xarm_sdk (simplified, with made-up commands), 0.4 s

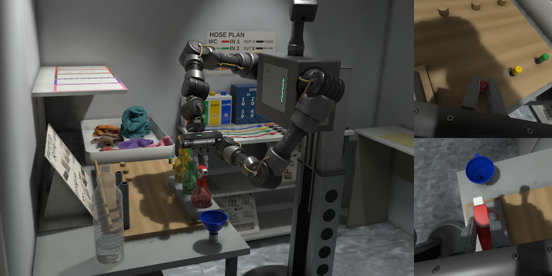R 489 201 199, -2 50 -87, 100 4 0, 21. L 480 -170 59, 59 -39 -71, -55 -83 0, 13. Base. Camera 860 1463 695, -28 -92 -29, -96 29 2
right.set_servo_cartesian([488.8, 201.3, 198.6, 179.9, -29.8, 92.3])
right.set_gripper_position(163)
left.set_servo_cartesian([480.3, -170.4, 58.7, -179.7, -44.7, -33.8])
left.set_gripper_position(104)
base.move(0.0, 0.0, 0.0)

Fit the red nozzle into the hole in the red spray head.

right.set_gripper_position(0)
left.set_servo_cartesian([473.1, -168.5, 79.4, -179.9, -46.5, -34.7])
left.set_gripper_position(0)
